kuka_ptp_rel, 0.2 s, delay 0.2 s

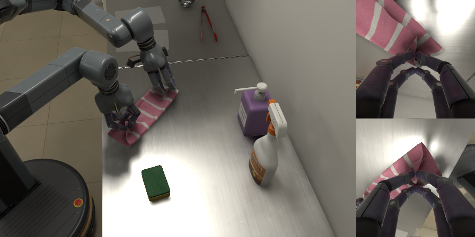R joints 85 -9 -97 88 83 -74 -140, 468 326 945, 2 18 -98, -54 -83 -16, 0, tips 22 -9 177, 22 9 177, -22 8 177, -22 -6 178. L joints -45 57 40 131 55 -80 -31, 483 536 948, 34 10 -94, -64 75 -15, 0, tips 22 7 177, 22 -12 177, -22 -8 178, -22 7 178. Torso joints 672. Camera 1036 -144 1791, -39 52 -76, 80 59 0

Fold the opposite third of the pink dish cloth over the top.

R: PTP_REL {A1 -0.03, A2 -0.15, A3 -0.02, A4 -0.16, A5 -0.01, A6 -0.01, A7 -0.01}
L: PTP_REL {A1 -0.02, A2 -0.05, A3 0.04, A4 -0.09, A5 0.04, A6 0.05, A7 -0.12}
